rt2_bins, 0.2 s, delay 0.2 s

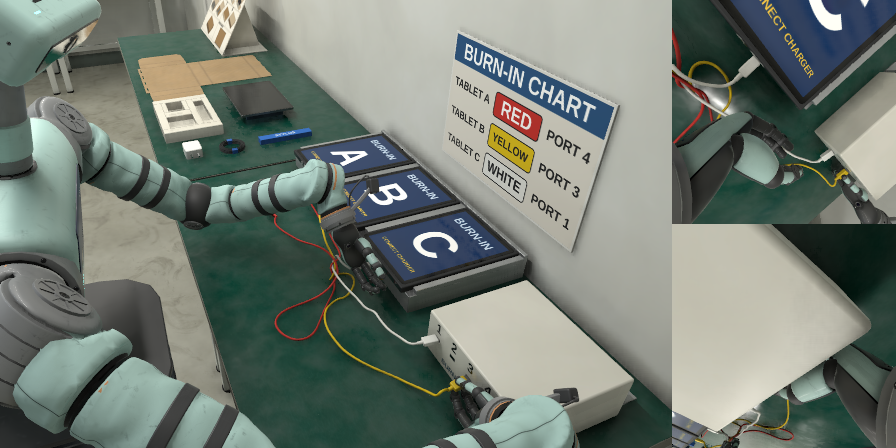R 599 -255 46, 10 99 -9, -14 -7 -99, 1, tips 9 34 104, 18 46 105, 5 49 106. L 557 -44 98, 18 -97 -15, -5 -17 98, 20, tips 12 -23 104, 18 -56 105, 4 -56 105. Base. Camera 226 -683 720, 30 76 -58, 93 -36 0

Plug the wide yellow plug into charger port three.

0 128 128 128 128 128 128 255 129 128 128 128 127 127 128 128 128 128 128 128 128 128 128 192 128 128 128 128 128 128 128 128 128 128 128 128
